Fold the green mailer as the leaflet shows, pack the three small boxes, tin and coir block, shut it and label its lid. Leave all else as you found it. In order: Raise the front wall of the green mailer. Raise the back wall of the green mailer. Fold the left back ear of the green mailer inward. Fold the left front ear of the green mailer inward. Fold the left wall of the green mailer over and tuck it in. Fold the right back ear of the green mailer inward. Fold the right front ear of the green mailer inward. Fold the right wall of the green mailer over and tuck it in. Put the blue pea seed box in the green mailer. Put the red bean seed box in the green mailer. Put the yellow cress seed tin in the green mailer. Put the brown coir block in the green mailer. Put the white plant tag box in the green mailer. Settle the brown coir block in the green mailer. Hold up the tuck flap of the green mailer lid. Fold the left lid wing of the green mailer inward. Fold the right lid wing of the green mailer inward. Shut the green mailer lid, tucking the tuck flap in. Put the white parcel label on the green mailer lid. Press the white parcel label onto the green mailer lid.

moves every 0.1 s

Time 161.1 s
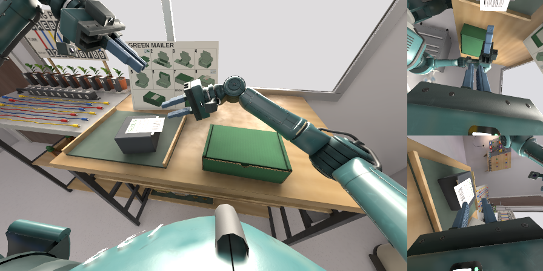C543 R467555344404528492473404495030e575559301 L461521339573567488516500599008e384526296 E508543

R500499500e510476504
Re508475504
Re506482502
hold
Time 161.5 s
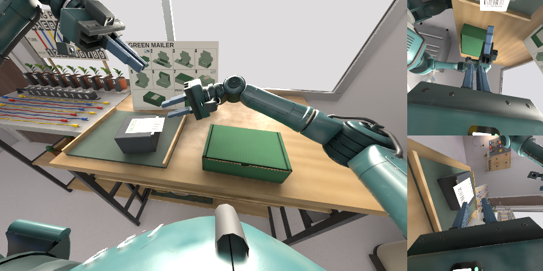C543 R467555344404528493472404495030e578549302 L461521339573567488516500599008e384526296 E508543

hold
R498515500
R496529500499500499500
R496531500498500499500
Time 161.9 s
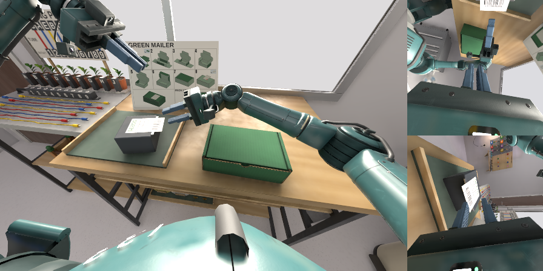C543 R466562344404528492472404496030e577552302 L461521339573567488516500599008e384526296 E508543

R496524500e496509499
R498515500499501499500e499504499
Re500501500
R500500500500500500500
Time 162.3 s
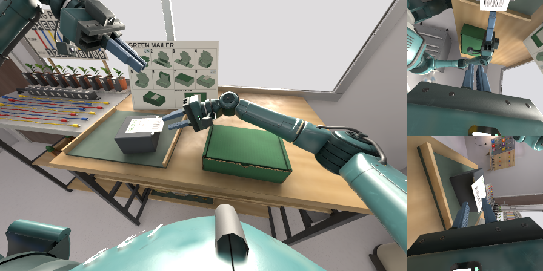C543 R465567344405529492471404498030e576555301 L461521339573567488516500599008e384526296 E508543

hold
hold
R491500500
R482500499
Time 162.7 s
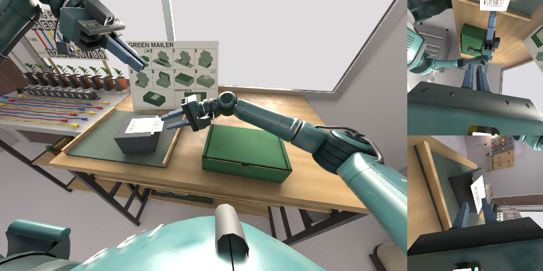C543 R462567344405529492471404498030e575555302 L461521339573567488516500599008e384526296 E508543

R481500498
R488500499
R494500500
hold
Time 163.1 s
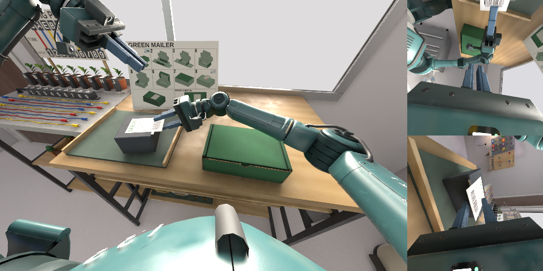C543 R458567344405529492471404498030e571555303 L461521339573567488516500599008e384526296 E508543

hold
R500500500500500500470
hold
hold
hold
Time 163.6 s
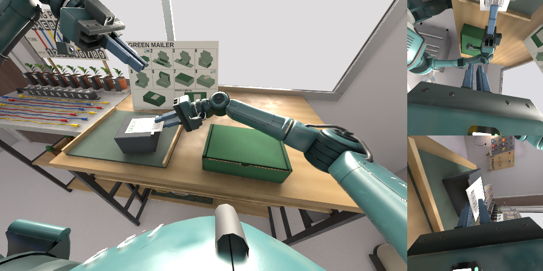C543 R458567344405529492471404498011e571555303 L461521339573567488516500599008e384526296 E508543

hold
hold
hold
hold
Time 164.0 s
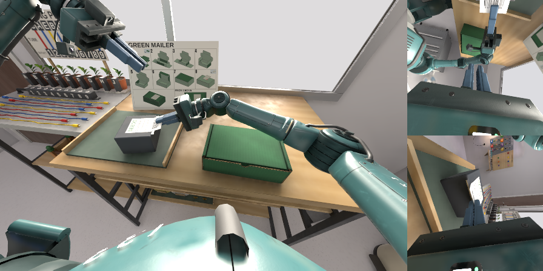C543 R458566344404528492472404498000e571555303 L461521339573567488516500599008e384526296 E508543

hold
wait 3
R500504500
R501500500
R502494500
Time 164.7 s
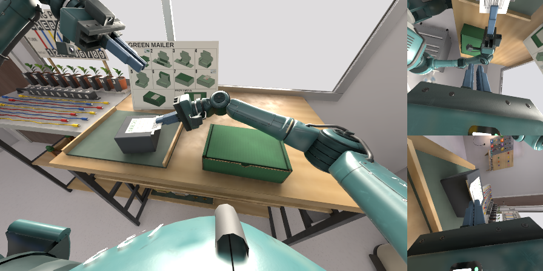C543 R458566344404528492472404498000e571555303 L461521339573567488516500599008e384526296 E508543

R504483500
R507473500e506480503
R506466500e506476503
R504463500e504476503
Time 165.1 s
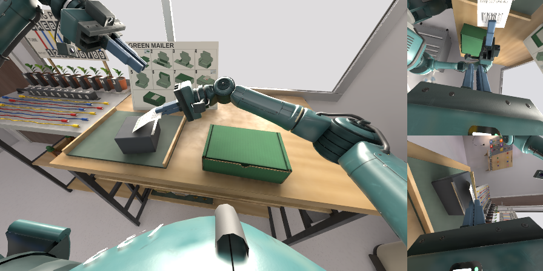C543 R460554344405529492471404498000e573548304 L461521339573567488516500599008e384526296 E508543

R501470500
R500481500
R500492500
hold
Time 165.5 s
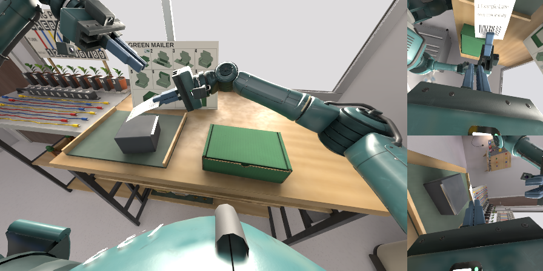C543 R460547344405529492471404498000e573542304 L461521339573567488516500599008e384526296 E508543

R500500500
hold
hold
B497497500
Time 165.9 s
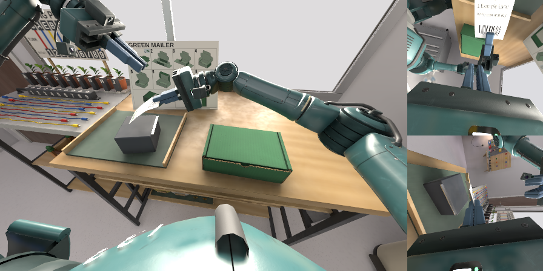C543 R460547344405529492471404498000e573542304 L461521339573567488516500599008e384526296 E508543

B492491500
B486484500
B481478499
B477474499
